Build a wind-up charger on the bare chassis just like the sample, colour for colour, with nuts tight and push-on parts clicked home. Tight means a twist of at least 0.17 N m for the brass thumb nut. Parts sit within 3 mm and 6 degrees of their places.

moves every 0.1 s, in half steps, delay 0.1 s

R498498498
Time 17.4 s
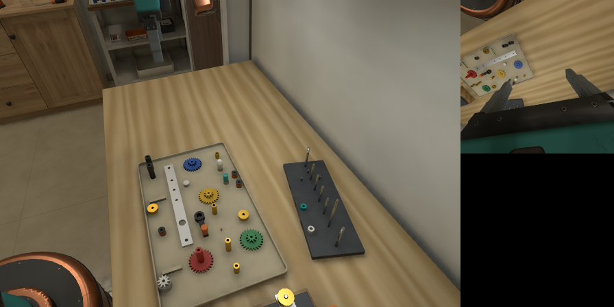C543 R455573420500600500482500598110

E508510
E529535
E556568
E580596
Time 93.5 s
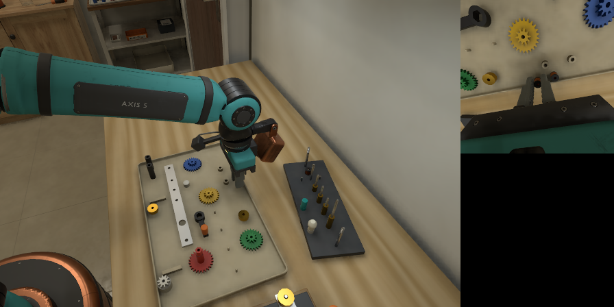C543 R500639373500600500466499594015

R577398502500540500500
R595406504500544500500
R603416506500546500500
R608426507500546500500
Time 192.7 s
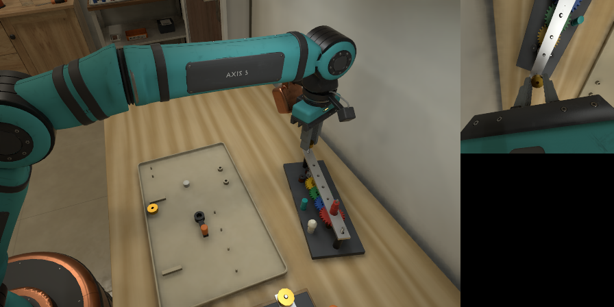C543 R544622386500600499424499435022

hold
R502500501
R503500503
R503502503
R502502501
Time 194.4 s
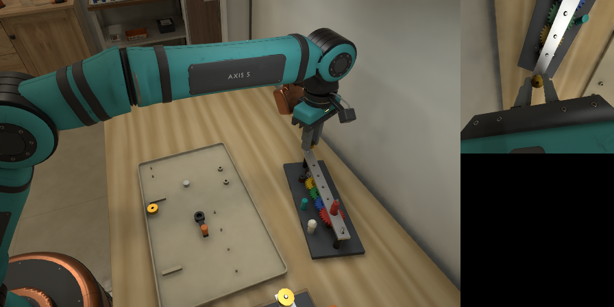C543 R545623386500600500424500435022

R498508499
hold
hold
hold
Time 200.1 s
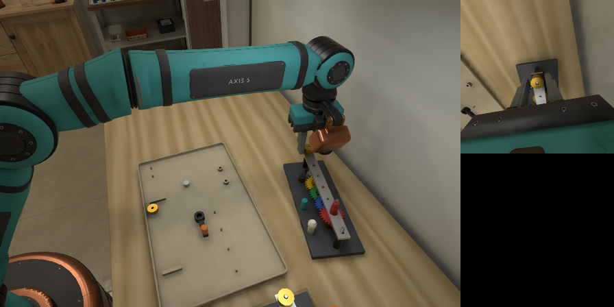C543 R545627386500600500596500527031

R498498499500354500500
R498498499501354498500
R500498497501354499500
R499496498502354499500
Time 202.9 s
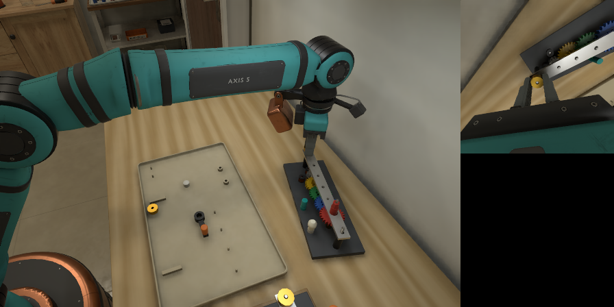C543 R545627386500600500480500402022

R498496500500508500500
R500496498500544500500
R500498498500586500500
R499498498500620500500
R499498498500634500500
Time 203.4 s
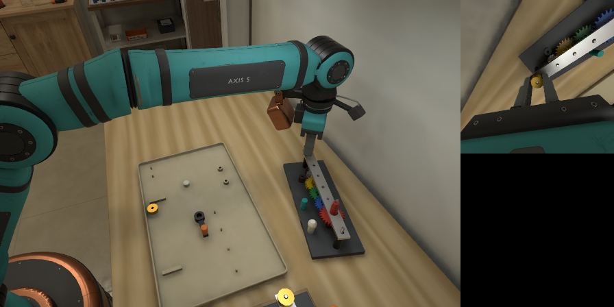C543 R545627386500600499462500408022

R498498501500640500500
R499498501500642500500
R497498500500642500500
R497496501500642500500
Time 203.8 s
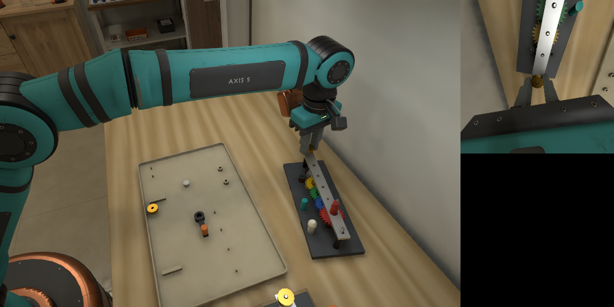C543 R545627386500600499409500459022

R498496500500642500500
R498496500500642500500
R498496500500642500500
R498496501500642500500
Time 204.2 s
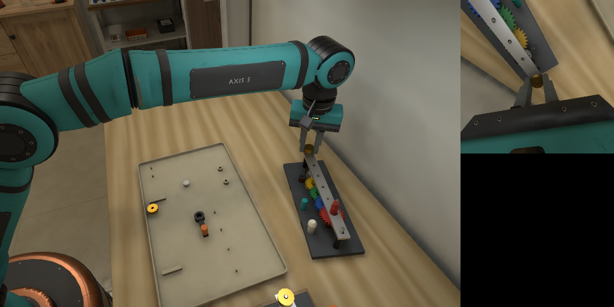C543 R545627386499600500406500535022

R498496501500642500500
R500496500500642500500
R500496500500642500500
R499496502500644500500
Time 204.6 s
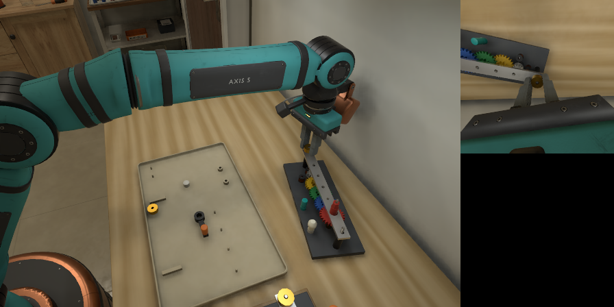C543 R545627386499600500458500591022

R500498502500644500500
R500498502500642500500
R500498500500642500500
R498498501500642500500
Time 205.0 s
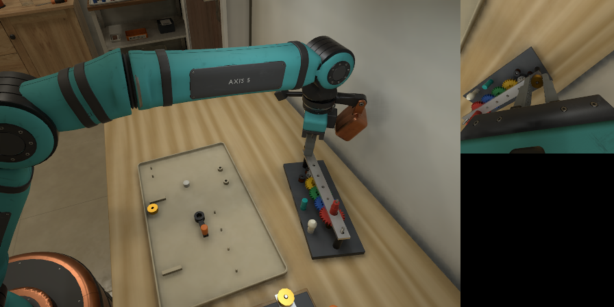C543 R545627386499600500535500594022

R498498501500642500500
R497496500500642500500
R497496500500642500500
R500496500500644500500
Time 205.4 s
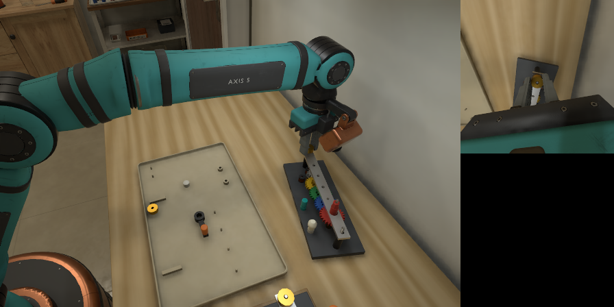C543 R545627386500600501591500542022

R500496500500644500500
R500498500500642500500
R500498500500642500500
R498498501500634500500
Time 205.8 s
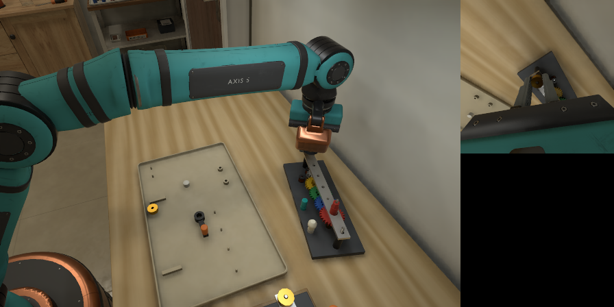C543 R545627386500600500594500465022

R498498501500600500500
hold
hold
hold
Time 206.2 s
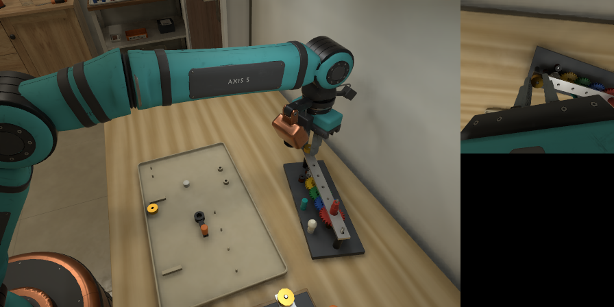C543 R545627386501600500557500418022

hold
hold
R498498499500500500514
R498498499500500500509
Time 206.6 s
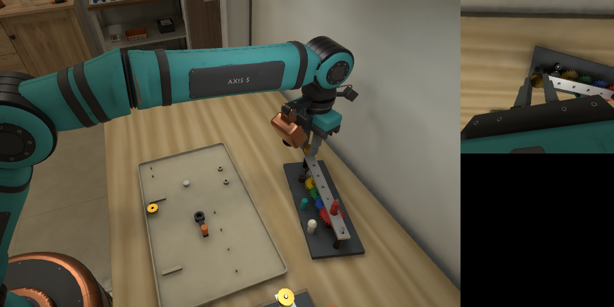C543 R545627386501600500555500416022

hold
R498496499
R498496499500492500500
R498496499500454500500
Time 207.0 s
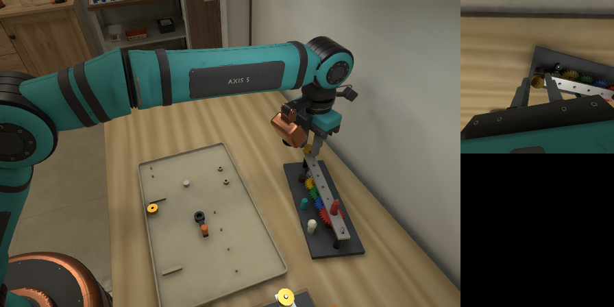C543 R545627386500600500555500416031

R498496499500410500500
R498496499500376500500
R499496499500362500500
R499498498500356500500
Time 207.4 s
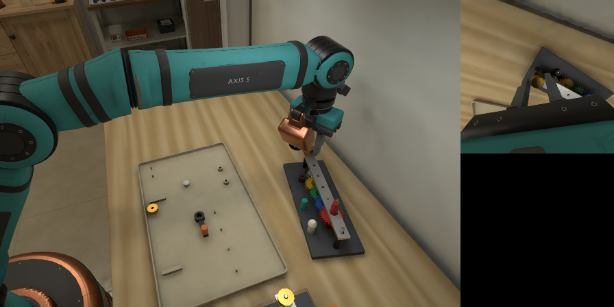C543 R545627387500600500581500442031

R499498498500354500500
R498498499500354500500
R498496498500354500500
R496496497500354500500
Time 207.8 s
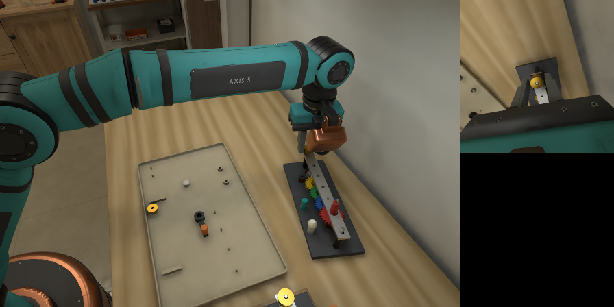C543 R545627386500600500598500518031

R497496497500354500500
R498498496501352498500
R499498499501352499500
R499498498502352499500
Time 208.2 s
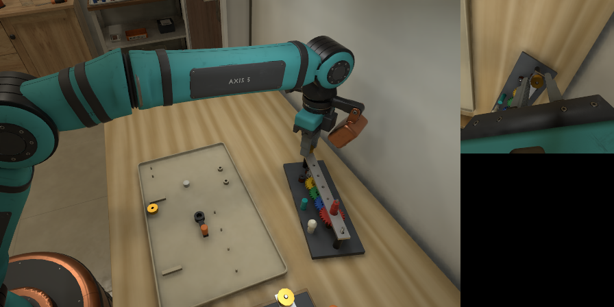C543 R545627386500600500555500583031

R499496498500354500500
R498496498500354500500
R498496498500354500500
R498496498500354500500
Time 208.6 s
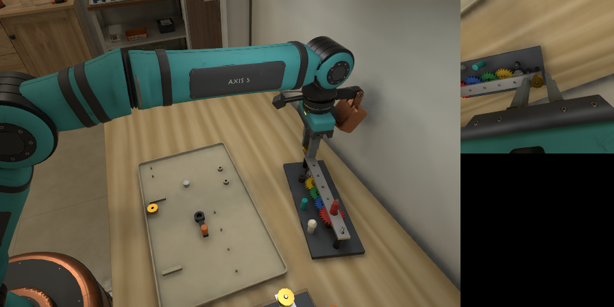C543 R545627386500600500478500598031

R499496497500354500500
R500498497500354500500
R499498499501352501500
R499498498501352502500
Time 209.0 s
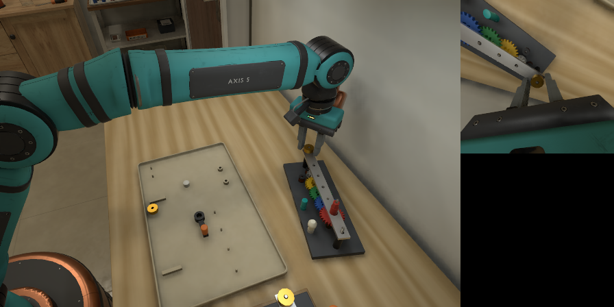C543 R545627386500600499414500552031

R499498498501354502500
R500498498500354500500
R498496498500354500500
R498496499500354500500
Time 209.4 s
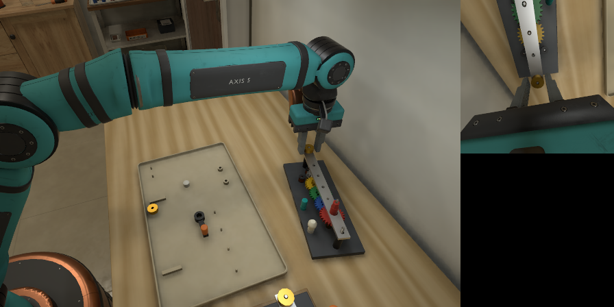C543 R545627386500600500404500473031

R500496500500356500500
R500496500500374500500
R499496498500396500500
R497496499500432500500
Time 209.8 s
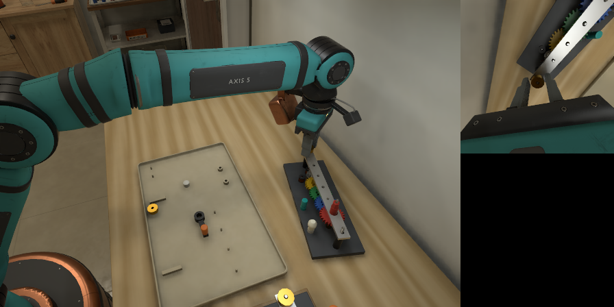C543 R545627386500600500450500413031

R497496499500460500500
hold
hold
hold
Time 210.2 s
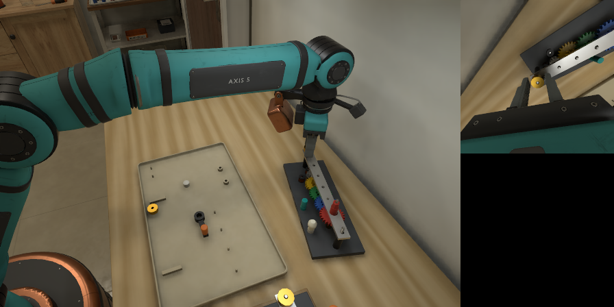C543 R545627386500600500479500402031

R498498498500500500469
hold
hold
hold
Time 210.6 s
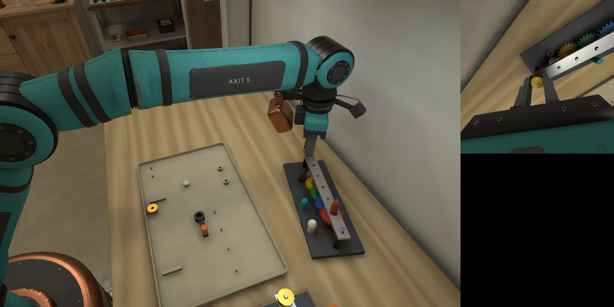C543 R545627386500600500480500402023

R498498500500508500500
R498498500500544500500
R498498500500586500500
R498498499500620500500
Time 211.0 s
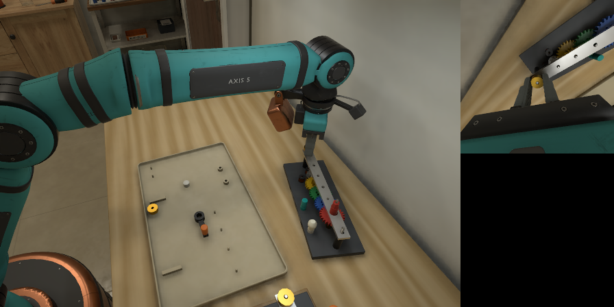C543 R545627386500600499469500405022

R497498499500636500500
R497498499500642500500
R497498500500642500500
R497498500500642500500
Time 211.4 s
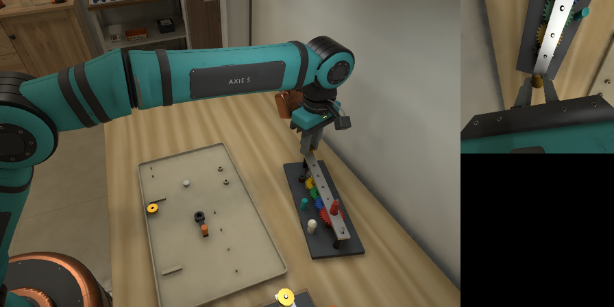C543 R545627386500600499414500450022

R497498501500642500500
R498498501500642500500
R498496502500644500500
R498496502500644500500
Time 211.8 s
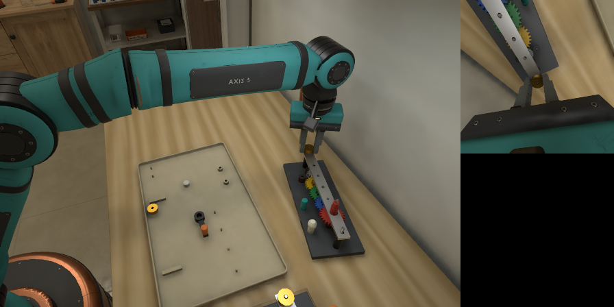C543 R545627386499600500406500534022

R499496503500644500500
R499496503500642500500
R499498501500642500500
R499498502500642500500
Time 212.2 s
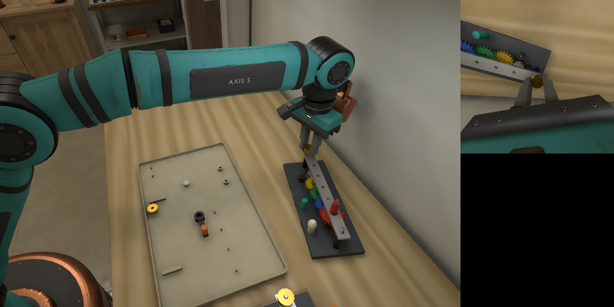C543 R545627386499600500449500586022

R499498502500644500500
R500498502500644500500
R500498500500644500500
R500498500500642500500
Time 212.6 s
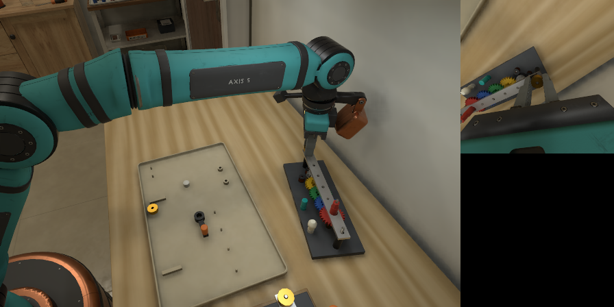C543 R545627386499600500525500597022

R500498500500642500500
R500498500500642500500
R499498501500644500500
R497498500500644500500
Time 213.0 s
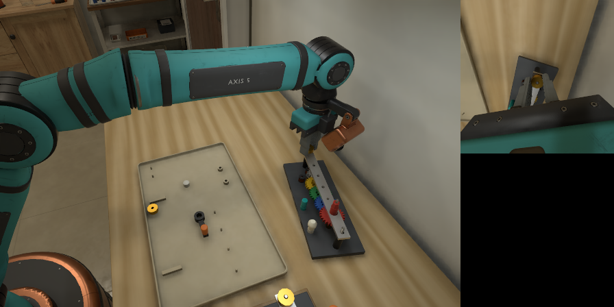C543 R545627386500600501586500551022

R498498499500644500500
R498498500500644500500
R498498498500642500500
R498498498500642500500
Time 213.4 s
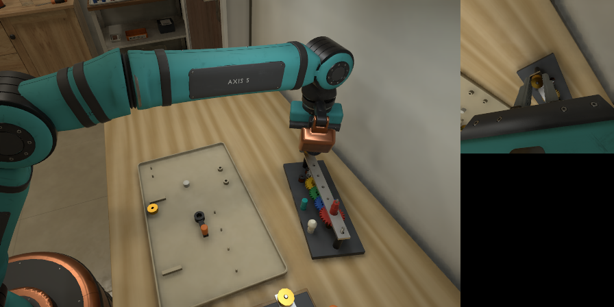C543 R545627386501600501597500474022

R497498499500634500500
R499498498500600500500
hold
hold
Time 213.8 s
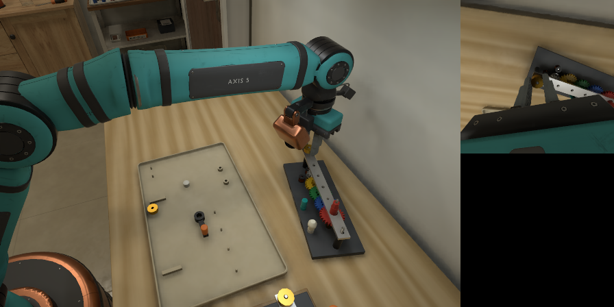C543 R545627386501600500560500420022

hold
hold
hold
R498498499500500500514
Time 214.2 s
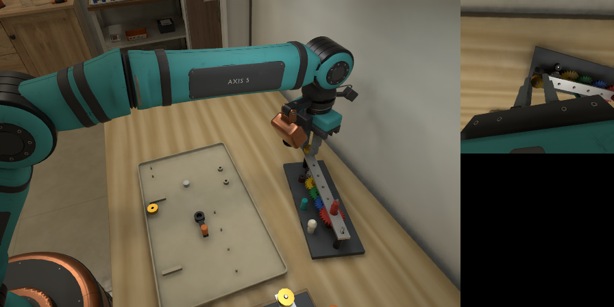C543 R545627386501600500555500416022

R498498499500500500509
hold
R497496498
R497496498500494500500
R498496499500456500500
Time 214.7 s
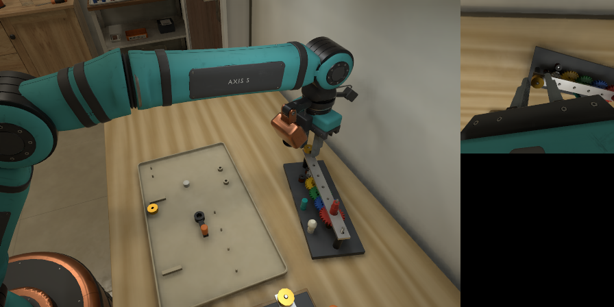C543 R545628386501600500555500416031

R501498498500412500500
R500498500500378500500
R499498499500362500500
R497496500500356500500
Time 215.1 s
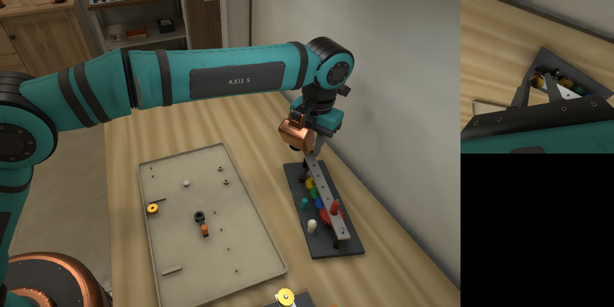C543 R545628386500600500586500450031

R497496499500354500500
R498496499500352500500
R500498500500352500500
R500498500500352500500
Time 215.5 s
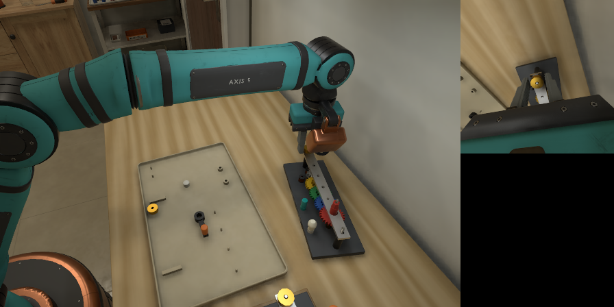C543 R545627386500600500599500517031

R498498499501354498500
R497498498501354498500
R497496497501354499500
R498496497500354500500
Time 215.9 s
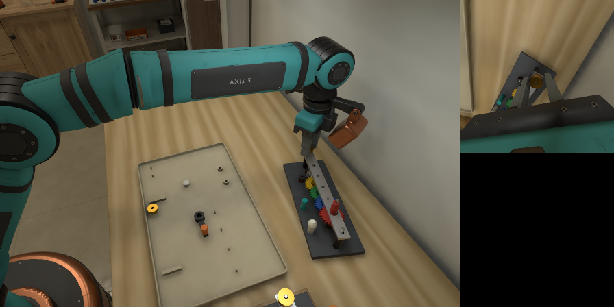C543 R545628387500600500555500583031

R498496496500354500500
R498496498500352500500
R498494498500352500500
R498494500500352500500
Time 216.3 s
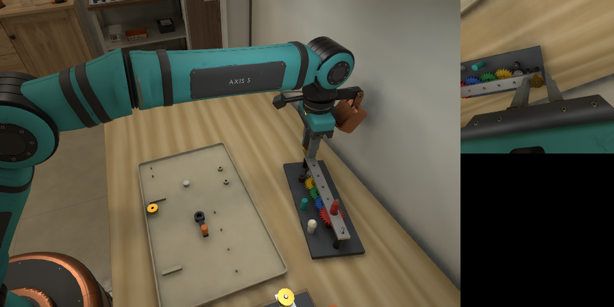C543 R545628386500600500478500598031

R498496499502354501500
R498498499502354501500
R499498499501354501500
R499496498500354500500
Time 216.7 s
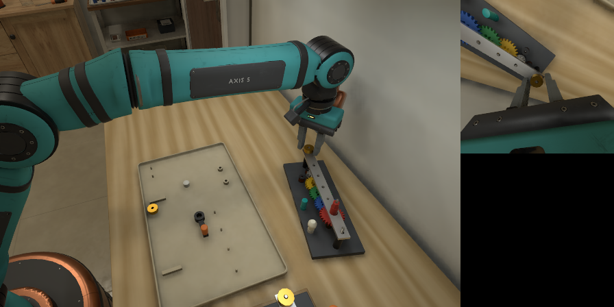C543 R545627386500600500414500551031

R497496499500354500500
R498496498500354500500
R498498498500354500500
R499498498500352500500
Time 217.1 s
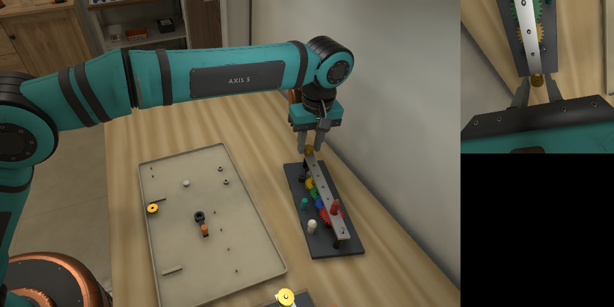C543 R545627386500600499404500474031

R499498497500356500500
R498498499500374500500
R499496498500398500500
R499496498500432500500
